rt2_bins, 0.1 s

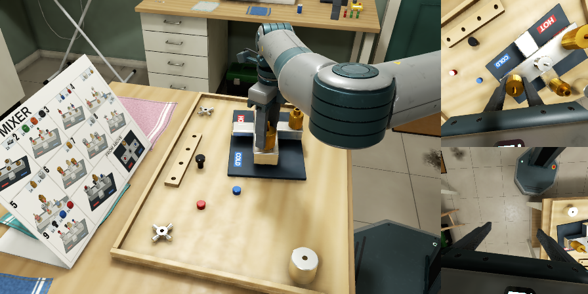R 476 -214 264, 0 0 -100, 0 100 0, 128. L 523 314 97, 0 0 -100, -17 -99 0, 44. Base. Camera 299 1063 687, 33 -71 -63, -91 -42 0

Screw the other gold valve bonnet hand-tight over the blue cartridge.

0 128 128 128 128 128 128 0 128 127 128 128 128 172 141 128 128 128
